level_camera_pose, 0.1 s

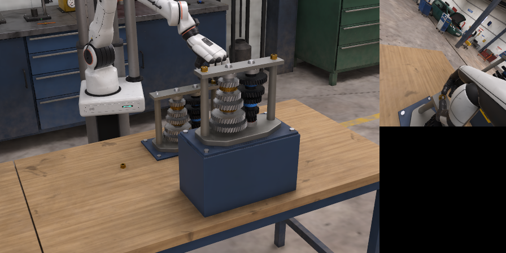R 73 656 1766, 0 100 0, 87 0 -48, 3, tips 22 49 154, 26 84 156, 9 63 108, -14 58 96, -30 56 86. Base. Camera 1676, -1 43 91, 100 2 0
R518664691500600500587500452003t500500500i500500500m500500500r500500500l500500500 B500500500

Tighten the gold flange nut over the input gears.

R518664691500600500587500451010t502494500i499505500m500500499r500500499
